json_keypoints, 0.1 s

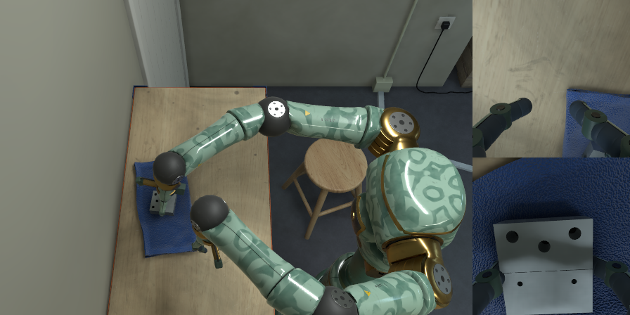R 539 -58 23, 18 -2 -98, -10 -99 0, 43, tips 0 -30 97, 0 24 96. L 420 91 125, 0 0 -100, 98 18 0, 22, tips 0 17 96, 0 -17 97. Camera 381 429 1088, -1 -49 -87, -100 0 1
{"right": {"points": [517.8, -55.1, 141.0, 542.3, -26.4, 22.9, 535.7, -89.1, 23.1], "thumb": [0.0, -29.8, 96.6], "index": [0.0, 24.3, 95.9]}, "left": {"points": [419.8, 91.6, 244.6, 440.8, 95.1, 124.6, 399.2, 87.7, 124.5], "thumb": [0.0, 16.6, 96.4], "index": [0.0, -16.6, 96.6]}}

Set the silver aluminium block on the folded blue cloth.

{"right": {"points": [517.9, -55.2, 141.1, 541.6, -33.9, 22.9, 536.5, -82.0, 23.1], "thumb": [0.0, 3.0, 82.6], "index": [0.0, -15.3, 71.5]}, "left": {"points": [419.7, 91.7, 244.6, 440.7, 95.1, 124.6, 399.1, 87.7, 124.6], "thumb": [0.0, 17.1, 96.0], "index": [0.0, -16.7, 96.5]}}
